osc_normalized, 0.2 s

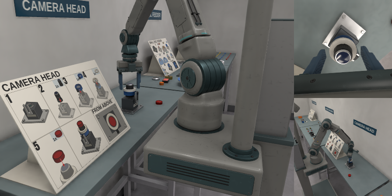R 430 -239 116, 0 1 -100, -75 -66 -1, 73. Base. Camera -62 771 409, 35 -89 -30, -93 -37 1

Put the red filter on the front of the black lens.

[-0.024, -0.032, 0.188, 0.001, 0.003, 0.077, -0.32, 0.000, 0.000, 0.000]
